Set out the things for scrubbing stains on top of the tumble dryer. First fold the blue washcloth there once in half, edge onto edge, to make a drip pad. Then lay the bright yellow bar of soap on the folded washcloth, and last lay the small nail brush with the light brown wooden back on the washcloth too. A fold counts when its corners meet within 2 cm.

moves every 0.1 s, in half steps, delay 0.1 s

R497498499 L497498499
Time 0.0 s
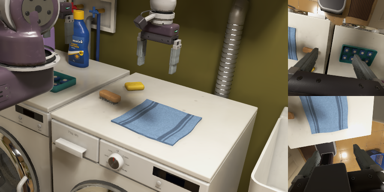C524 R516574478501600500586500450094e480469442 L430576536500600500413500550094e400468498

R497502499 L497502499
R497514499e501516502 L497514499e501516502
R499528498e500532500 L499528498e500532500
R499540498e501544502 L499542498e501544502
R497550499e503548503 L499550498e504548505
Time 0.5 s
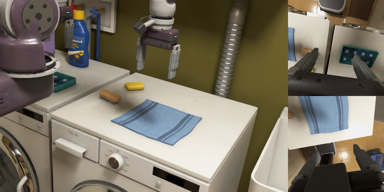C524 R516578478501600500586500450094e481472442 L430580536500600500413500550094e400471499

R497546499e503546503 L497546499e503546503
R497542499e501542502 L497542499e501544502
R497538499e501542502 L497538499e500542500
R497540499e501542502 L497540499e501542502
R499536498e500540500 L497538499e501540502
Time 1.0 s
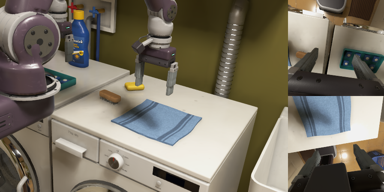C524 R516591479501600500586500450094e481484443 L430593536500600500413500550094e400483499

R499536498e500540500 L499538498e500540500
R497538499e501542502 L499538498e500542500
R497538499e500542500 L497536499e500542500
R497528499e497536497 L497528499e497536497
R497514499e497522497 L497516499e497524497
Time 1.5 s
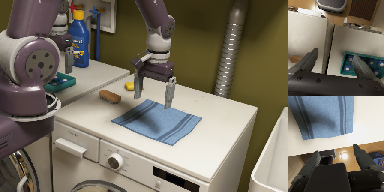C524 R516602478500600500586500450094e481495443 L430604536500600500413500550094e400494499

hold
hold
R499500498
hold
R499500498500500500460 L499498498500500500460
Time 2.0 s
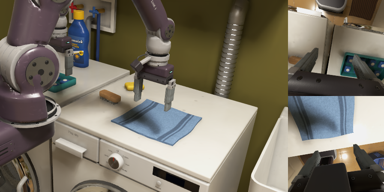C524 R516603478501600500586500450094e480498442 L430605536500600500413500550094e400497498

R501500497500508500460 L506500494499494498460
R505502496502518499469 L518502485497482497460
R511506496503528497500 L529504480495472498500
R513508495501534497500 L536506477492468496500
R515508495501536497500 L540506476492466496500
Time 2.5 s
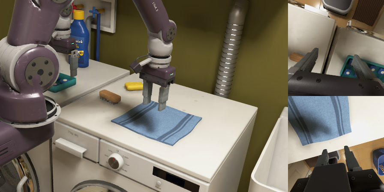C524 R518604478502600501577500437046e481499442 L435606533501600497407502536083e402498498

R515508495503536497500 L540504476494464496478
R514508493503536497500 L540506474494464494500
R514508493503538497500 L540506474492466494500
R515508495503538497500 L540504474492466494500
R515508495502536499500 L540504476492464494500
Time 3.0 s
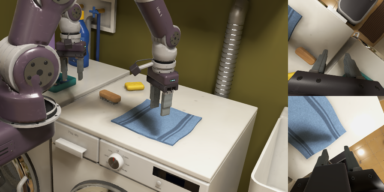C524 R523607477504600503550500414046e484500442 L447608526506599492400507503045e407501497

R514506493502536499500 L540506476494464496500
R514506493503536497500 L540506476494464496500
R513508494503536497500 L540504476492464494500
R513508495501536497500 L540504476492466494500
R515508495501538497500 L540504476494466494500
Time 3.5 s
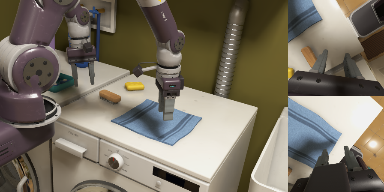C524 R528610475506600503518502402046e486502442 L458610519513598488406509469045e412504495

R514508493503538497500 L540504476494464496500
R514506493503536497500 L538504476492464496500
R513506494501536497500 L538504476494464494500
R513508495501536497500 L541504477494464494500
R513508495503536497500 L539506478492466494500
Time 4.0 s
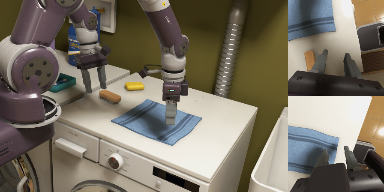C524 R533612474509600502479504402046e489505442 L471611513522597489424509435045e417507491

R514508493503536497500 L538506476492466494500
R514506493501536497500 L539504478494466496500
R511506494501532497500 L533502480494470496500
R507504496501524497500 L525502485496476495500
R503502497501514497500 L513500489497486497500
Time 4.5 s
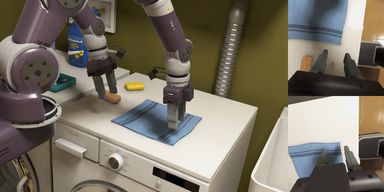C524 R536615472512599501452506412046e491507442 L480613508528596490445507417045e421509489

hold
L499498498
R498496501500500500500 L498498501
hold
R497498499
hold
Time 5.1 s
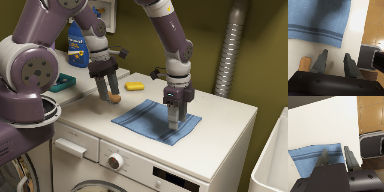C524 R537615472512599501449507414046e492508442 L482613507529595490448507415045e422509488

hold
R493496498 L495496498
hold
L496498499
hold
L497498499500498500500
R497502499 L499502498
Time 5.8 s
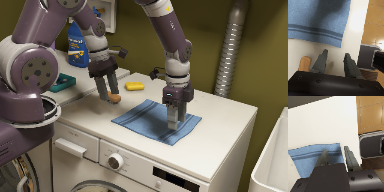C524 R536615472512599501449507414046e491507442 L482613507529595490448507415045e422509488

R498522501 L513526489
R497548503 L527552480
R497562503 L534566476
R499564503 L532568476
R498554501 L519558483
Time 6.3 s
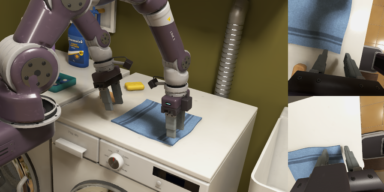C524 R536624473512599501449507414046e494514445 L487623503528595490449506414045e427517487

R495540498 L506542492
R496524499 L499526498
R495516498 L497516499
L500510500
hold
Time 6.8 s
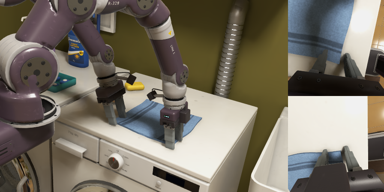C524 R537632473513599501449507414045e497520447 L490632501529595490449507414045e431526487

hold
R495512498500500500494 L500506500502500499494
R495506498 L500504500
L501504504502500499494
R498506501502500499494
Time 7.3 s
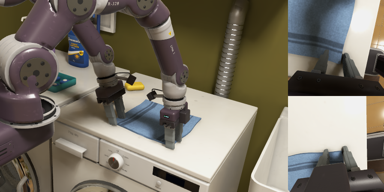C524 R536632472512599501449507414040e497520447 L489633501528595490449506414040e431526487

L501502502501500497494
R498504501500500500494
L500502500500500500494
R497504499498500501494
L497502499500500500494
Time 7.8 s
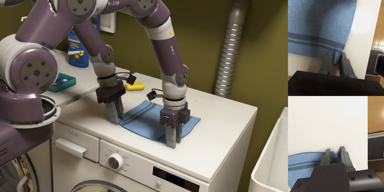C524 R536632473512599502449508414027e497520447 L490633501529595491449507414023e431526487

R495506498500500500494
L497504497500500500494
R494506496498500501494
L497504497498500501496
R495506498498500501497
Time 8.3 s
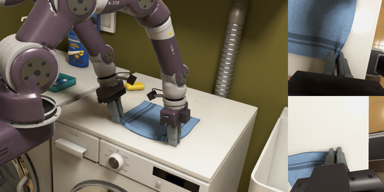C524 R537632473513599502449508414010e497520447 L490633501529595491449508414011e431525487

L497504499500500500497
R494506496498500501497
hold
R494504494 L494502496
R483494474 L483492476
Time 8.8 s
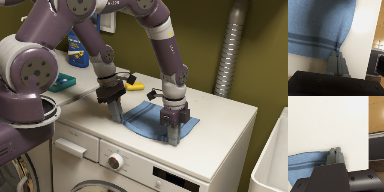C524 R537632473513599502449508414005e497520447 L490633501529595491449508415005e431525487

R472482455 L472480457
R463474443 L464472445
R462472439 L462474439
R462478439 L462480439
R462486439 L462486439
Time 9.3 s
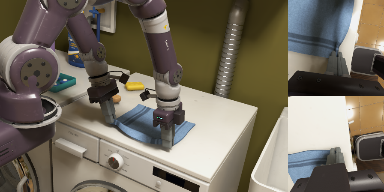C524 R530628462513599502449508414004e493512440 L484628490530595492449508414004e429516481

R462488439 L462490439
R466484444 L464488445
R480470471 L480472471498500501500
R499458503 L499458503
R516462535495500504500 L517462532497500503500
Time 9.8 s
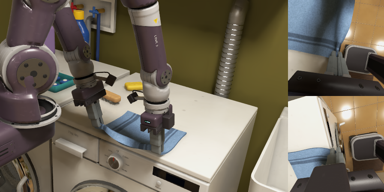C524 R522623448513599502449508414004e488504432 L475623477530595491449508414004e424508472

R528472552493500504500 L530472549495500504500
R533478559495500504500 L535478558493500504500
R530480557496500501500 L532482557495500504500
R526482550496500501500 L528482550496500501500
R521486542496500501500 L523484541496500501500
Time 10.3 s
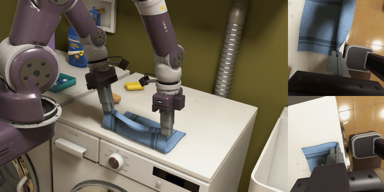C524 R529616461510599497449502414004e489504438 L483616489526596487449502414004e425508480

R512490523 L512490523
R503496508
L497498499
hold
hold
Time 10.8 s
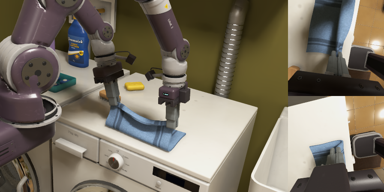C524 R532614467509599495449500414004e490505441 L486614495525596485449500414004e426510483

hold
R512510523 L510510522
R526522546500502500500 L523522541
R531530555 L528530550499502498500
R531532553500502500500 L527534548
